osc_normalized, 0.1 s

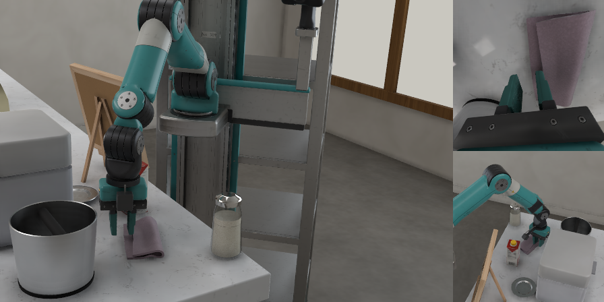R 744 -117 959, 1 -3 -100, -46 89 -3, 25. Camera 1817 310 1524, -93 -18 -32, -21 98 5

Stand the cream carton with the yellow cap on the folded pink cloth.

[-0.009, -0.003, 0.118, 0.000, 0.000, 0.000, 0.41]
